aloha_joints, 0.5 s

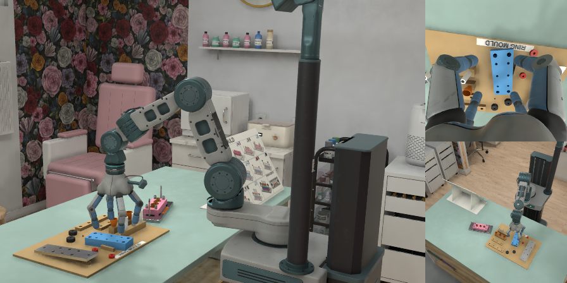R joints -13 -5 15 114 0 51 -37, 552 145 932, 0 0 -100, 58 81 0, 104, tips 0 -61 158, 61 0 158, 0 61 157, -61 0 158. Torso joints 593. Base. Camera -502 1385 1522, 49 -85 -20, -86 -50 3
[-0.229, -0.087, 0.268, 1.992, 0.004, 0.883, -0.639, 0.65, 0.000, -0.061, 0.158, 0.061, 0.000, 0.158, 0.000, 0.061, 0.157, -0.061, 0.000, 0.158, 0.593, 0.000, 0.000, 0.000]

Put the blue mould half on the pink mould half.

[-0.245, -0.109, 0.310, 2.009, 0.006, 0.824, -0.667, 0.65, 0.000, -0.062, 0.158, 0.062, 0.000, 0.158, 0.000, 0.062, 0.157, -0.061, 0.000, 0.158, 0.593, 0.000, 0.000, 0.000]
